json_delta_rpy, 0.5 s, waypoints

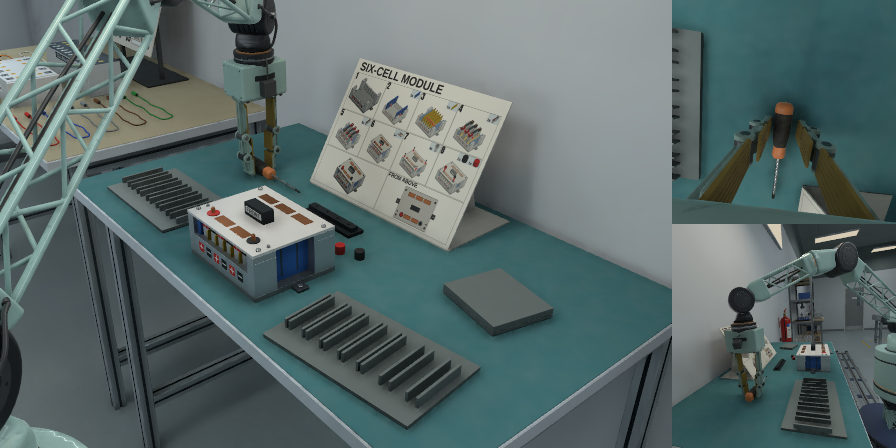R 659 -780 30, 0 0 -100, 4 -100 0, 46. Camera -680 3 668, 71 -53 -46, -60 -80 0

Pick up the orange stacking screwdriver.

{"arm": {"position": {"x": -1.3, "y": 3.4, "z": 1.1}, "rotation": {"roll": 0.0, "pitch": 0.0, "yaw": 0.5}, "grip": 0.08}}
